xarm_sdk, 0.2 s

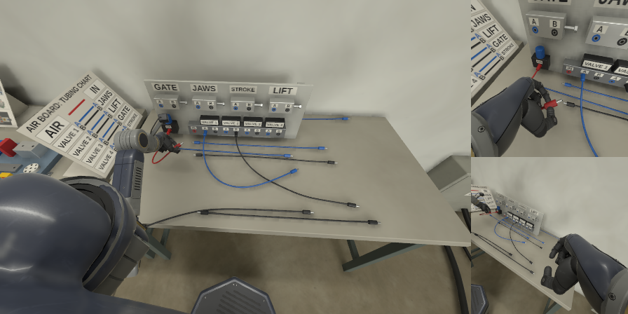R 381 -474 1271, 1 45 -90, 82 51 26, 10, tips 17 29 106, 18 64 108, 6 44 74, -10 40 66, -21 39 59. L 472 450 961, 37 -40 -84, -56 -82 15, 2, tips 18 -34 105, 20 -58 108, 7 -45 62, -10 -42 56, -22 -41 51. Base. Head 24 50. Camera 103 30 1513, 59 26 -77, 41 -91 0
right.set_servo_cartesian([381.1, -473.9, 1270.9, 163.8, -21.2, 127.8])
right.set_gripper_position(85)
right.move_thumb(17.2, 29.3, 106.5)
right.move_index(17.7, 64.1, 108.1)
right.move_middle(6.4, 43.8, 73.8)
right.move_ring(-9.8, 40.1, 66.3)
right.move_little(-21.1, 39.0, 59.3)
left.set_servo_cartesian([472.2, 450.0, 960.8, 170.0, -31.9, -28.9])
left.set_gripper_position(21)
left.move_thumb(18.3, -34.3, 105.5)
left.move_index(19.5, -58.0, 107.7)
left.move_middle(6.6, -45.2, 62.2)
left.move_ring(-10.0, -42.2, 56.0)
left.move_little(-21.7, -41.5, 50.7)
base.move(0.0, 0.0, 0.0)
head.move(24.0, 49.9)

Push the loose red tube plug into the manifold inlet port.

right.set_servo_cartesian([381.1, -473.7, 1270.9, 163.8, -21.2, 127.8])
right.set_gripper_position(83)
right.move_thumb(17.2, 30.1, 105.9)
right.move_index(17.6, 64.0, 108.1)
right.move_middle(6.4, 44.1, 73.8)
right.move_ring(-9.8, 40.2, 66.4)
right.move_little(-21.5, 39.7, 58.6)
left.set_servo_cartesian([487.0, 450.9, 960.5, 169.7, -31.0, -19.7])
left.set_gripper_position(0)
left.move_thumb(19.1, -42.3, 101.5)
left.move_index(20.6, -49.0, 102.9)
left.move_middle(6.7, -44.8, 62.5)
left.move_ring(-10.1, -42.4, 55.8)
left.move_little(-21.2, -41.1, 51.2)
base.move(0.0, 0.1, 0.0)
